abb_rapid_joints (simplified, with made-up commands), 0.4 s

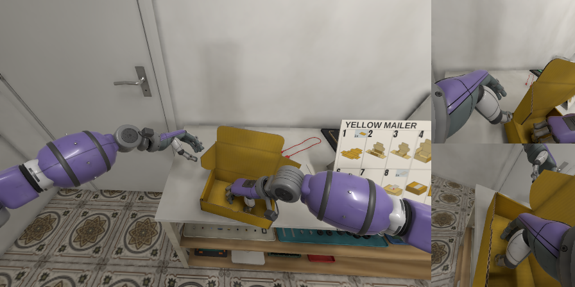R joints 81 43 -85 103 59 -40 5, 460 -53 776, -2 2 -100, 53 85 1, 41, tips 15 22 123, 21 76 125, 4 80 124, -12 83 122. L joints 80 50 -67 87 110 -32 13, 573 103 909, -15 -76 -63, -98 21 -2, 38, tips 15 -20 125, 21 -73 126, 4 -73 125, -13 -74 121. Torso joints 425. Base. Camera 171 7 1314, 75 6 -66, 8 -100 0
T_ROB_R: MoveAbsJ [81.0,43.5,-84.7,103.0,59.1,-39.9,4.8], v10, fine, tool0;
T_ROB_R: g_MoveTo 40.7;
T_ROB_R: Set_thumb [14.7,22.2,123.0];
T_ROB_R: Set_index [20.7,75.7,124.8];
T_ROB_R: Set_middle [3.6,80.0,124.1];
T_ROB_R: Set_ring [-12.2,82.7,122.1];
T_ROB_L: MoveAbsJ [80.4,50.1,-67.4,86.6,110.4,-31.7,12.6], v10, fine, tool0;
T_ROB_L: g_MoveTo 37.7;
T_ROB_L: Set_thumb [14.6,-20.3,124.5];
T_ROB_L: Set_index [21.4,-72.9,125.7];
T_ROB_L: Set_middle [4.3,-73.1,125.4];
T_ROB_L: Set_ring [-12.6,-73.5,121.5];
Set_torso [425.1];
Set_base [0.0,0.0,0.0];

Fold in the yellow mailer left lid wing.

T_ROB_R: MoveAbsJ [80.0,43.2,-85.3,101.9,58.7,-39.2,4.3], v30, fine, tool0;
T_ROB_R: g_MoveTo 55.3;
T_ROB_R: Set_thumb [14.9,12.2,124.1];
T_ROB_R: Set_index [20.9,81.4,125.4];
T_ROB_R: Set_middle [3.7,81.7,124.8];
T_ROB_R: Set_ring [-12.2,82.8,122.1];
T_ROB_L: MoveAbsJ [83.0,46.9,-72.7,90.0,100.9,-26.3,26.3], v150, fine, tool0;
T_ROB_L: Set_thumb [15.2,-21.2,124.5];
T_ROB_L: Set_index [21.0,-73.4,125.8];
T_ROB_L: Set_middle [4.3,-72.4,125.4];
T_ROB_L: Set_ring [-12.6,-73.0,121.4];
